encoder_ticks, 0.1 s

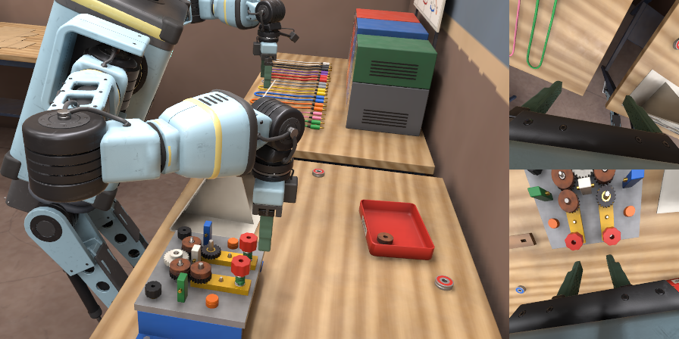R joints 93 92 -72 125 90 -89 -138, 346 -443 168, 0 0 -100, 15 99 0, 44. L joints 114 75 -86 117 -87 95 -137, 415 380 207, 0 0 -100, 0 -100 0, 110. Torso joints 445. Base. Camera 251 -1159 654, 9 89 -45, 100 -7 6
3109,3098,1229,3472,3075,1039,473,44,3350,2902,1068,3384,1063,3131,484,110,445,0,0,2048

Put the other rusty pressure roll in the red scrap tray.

3108,3092,1229,3467,3073,1037,474,44,3348,2898,1067,3375,1061,3129,480,110,445,-43,10,2012
